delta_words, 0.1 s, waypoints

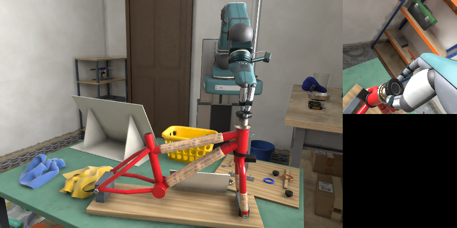R 205 165 666, 0 100 0, -15 0 -99, 22, tips 16 22 124, 16 73 125, 6 44 63. Base. Camera 1234, 0 26 97, 100 -2 0

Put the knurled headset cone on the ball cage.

R down 6 tipaway 0 close 15t501510498i501489498m500500500
